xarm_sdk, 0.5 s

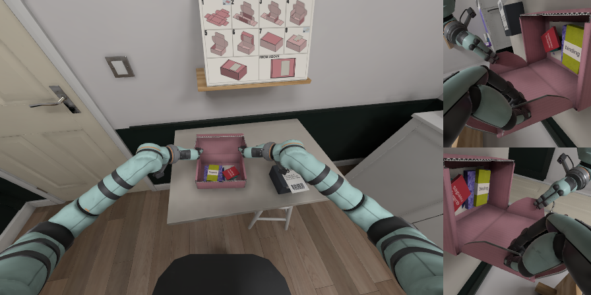R 535 -101 932, 81 11 -57, -14 99 0, 0, tips 12 32 103, 17 42 104, 4 44 103. L 528 107 928, 81 -8 -58, 10 100 0, 0, tips 13 -30 103, 17 -41 104, 4 -42 104. Base. Head 0 42. Camera 128 0 1392, 67 0 -74, 0 -100 0
right.set_servo_cartesian([534.9, -101.2, 931.6, -179.5, 55.1, -171.4])
right.set_gripper_position(0)
right.move_thumb(12.1, 31.6, 103.3)
right.move_index(17.3, 42.0, 103.6)
right.move_middle(3.8, 44.2, 103.4)
left.set_servo_cartesian([528.1, 107.0, 928.2, -179.9, 54.7, 174.5])
left.set_gripper_position(0)
left.move_thumb(12.7, -30.4, 103.4)
left.move_index(17.5, -41.1, 104.1)
left.move_middle(4.2, -42.4, 103.6)
base.move(0.0, 0.0, 0.0)
head.move(0.0, 42.1)

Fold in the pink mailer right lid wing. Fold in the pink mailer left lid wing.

right.set_servo_cartesian([522.0, -79.2, 920.0, -181.2, 61.5, -186.3])
right.move_thumb(14.7, 44.4, 98.7)
right.move_index(17.0, 34.9, 101.0)
right.move_middle(3.8, 43.0, 103.3)
left.set_servo_cartesian([517.0, 86.2, 917.7, -178.9, 61.2, 189.0])
left.move_thumb(14.2, -43.6, 98.6)
left.move_index(16.9, -35.5, 101.6)
left.move_middle(3.7, -38.9, 101.6)
head.move(0.0, 42.2)
